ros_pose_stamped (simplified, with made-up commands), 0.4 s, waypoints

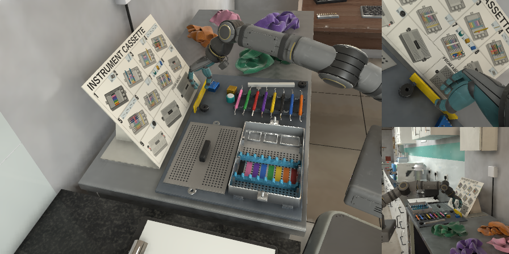R 685 96 65, -1 0 -100, 95 30 -1, 22, tips 12 22 104, 18 56 105, 3 57 105. Base. Camera 189 779 642, 48 -57 -67, -82 -56 -11
pose: {position: {x: 0.6853, y: 0.0963, z: 0.0652}, orientation: {x: -0.592, y: -0.806, z: 0.003, w: 0.001}}
gripper: {position: 0.0222}
thumb: {thumb_x: 0.0124, thumb_y: 0.0218, thumb_z: 0.1040}
index: {index_x: 0.0178, index_y: 0.0565, index_z: 0.1051}
middle: {middle_x: 0.0034, middle_y: 0.0569, middle_z: 0.1052}
base: {forward: 0.0000, left: 0.0000, turn_left: 0.000}

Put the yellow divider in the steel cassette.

pose: {position: {x: 0.6909, y: 0.0983, z: 0.0349}, orientation: {x: -0.594, y: -0.804, z: 0.001, w: 0.002}}
thumb: {thumb_x: 0.0123, thumb_y: 0.0220, thumb_z: 0.1040}
index: {index_x: 0.0179, index_y: 0.0564, index_z: 0.1051}
middle: {middle_x: 0.0035, middle_y: 0.0570, middle_z: 0.1052}
base: {forward: 0.0001, left: 0.0000, turn_left: 0.000}
